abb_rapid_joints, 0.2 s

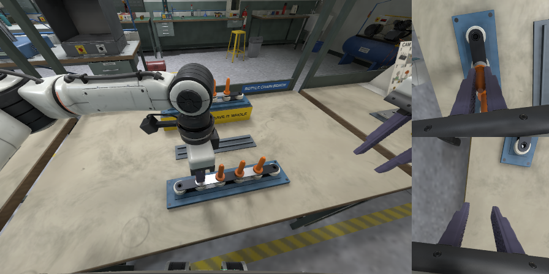R joints 107 82 -80 118 -75 112 -63, 335 -388 187, 0 0 -100, 98 20 0, 40. L joints 92 18 -84 113 95 -95 17, 344 18 93, 0 -1 -100, 98 21 0, 15. Torso joints 332. Base. Camera 150 0 452, 69 0 -72, 0 -100 0
T_ROB_R: MoveAbsJ [106.6,82.2,-79.9,117.8,-74.8,112.1,-63.0], vmax, fine, tool0;
T_ROB_R: g_MoveTo 40.2;
T_ROB_L: MoveAbsJ [92.5,18.2,-84.0,112.7,94.8,-94.9,16.9], vmax, fine, tool0;
T_ROB_L: g_MoveTo 15.1;
Set_torso [332.4];
Set_base [0.0,0.0,0.0];

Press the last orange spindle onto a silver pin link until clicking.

T_ROB_L: MoveAbsJ [92.1,18.4,-84.3,112.8,94.4,-94.7,16.7], vmax, fine, tool0;
T_ROB_L: g_MoveTo 6.1;
Set_base [0.0,0.1,0.0];
